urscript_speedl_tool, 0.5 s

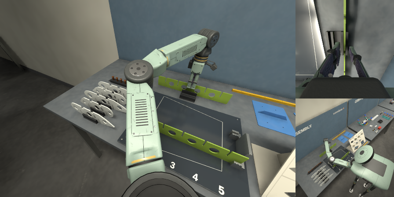R 260 390 537, 0 100 0, 45 0 90, 26. Base. Head 15 43. Camera 457, 0 69 73, 100 0 0

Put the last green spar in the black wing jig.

speedl(in_tool([0.000, -0.001, 0.024, 0.00, 0.00, 0.00]), a=5)
rq_move(200)
set_base([0.000, 0.000, 0.000])
set_head([0.00, 0.00])
